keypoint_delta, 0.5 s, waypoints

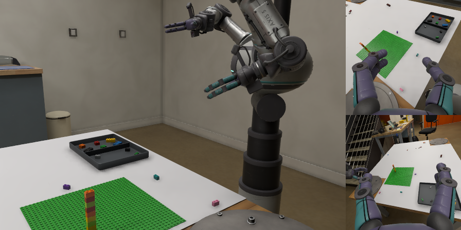R 21 -51 985, -57 16 -81, -80 12 59, 83, tips 0 -50 96, 8 49 97, -8 49 97. L 89 103 646, -85 49 19, 32 18 93, 48, tips 0 32 96, 8 -27 97, -8 -27 97. Camera 352, 0 23 97, 100 -1 0

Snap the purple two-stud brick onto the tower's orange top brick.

R500500500 L390540506488502450512509498t500485500i500513500m500513500
